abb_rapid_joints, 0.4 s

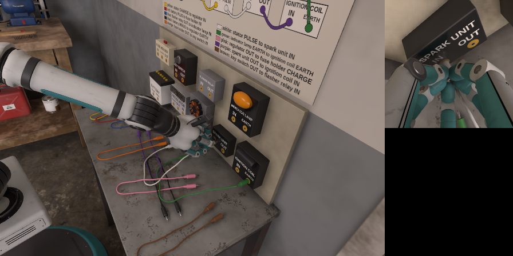R joints 39 4 110 48 25 119, 597 -333 78, 74 -20 -64, -62 16 -77, 10, tips 0 -13 145, 11 -4 144, 10 10 145, -9 10 145, -11 -4 145. Torso joints 358. Base. Camera 145 -693 553, 59 55 -59, 71 -71 5
MoveAbsJ [38.9,4.4,110.4,47.8,24.7,119.2], vmax, fine, tool0;
g_MoveTo 10.3;
Set_thumb [0.0,-12.6,145.0];
Set_index [11.2,-4.0,144.3];
Set_middle [9.8,9.7,144.9];
Set_ring [-8.8,9.7,145.0];
Set_little [-10.6,-3.8,144.5];
Set_torso [357.7];
Set_base [0.0,0.0,0.0];

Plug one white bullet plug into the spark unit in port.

MoveAbsJ [39.7,2.1,111.8,46.7,26.0,119.9], vmax, fine, tool0;
g_MoveTo 23.4;
Set_thumb [0.0,-19.4,146.6];
Set_index [19.5,-6.2,146.1];
Set_middle [11.9,16.8,146.5];
Set_ring [-11.3,15.8,147.0];
Set_little [-19.2,-6.2,146.8];
Set_base [-0.1,0.0,0.0];
